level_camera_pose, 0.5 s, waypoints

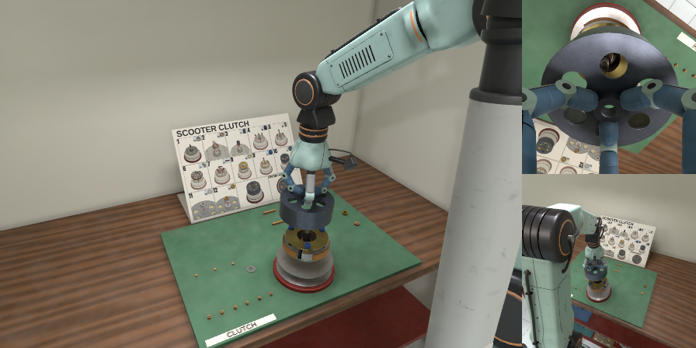R 111 420 660, 0 100 0, -90 0 -43, 23, tips 0 -20 131, 17 10 131, -16 9 131. Base. Camera 654, 1 48 88, 100 -1 0
R528605415500600500410500457023t500500500i500500500m500500500 B500500500

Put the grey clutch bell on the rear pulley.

R529618415500600500410500457008t500506497i490494494m508496495
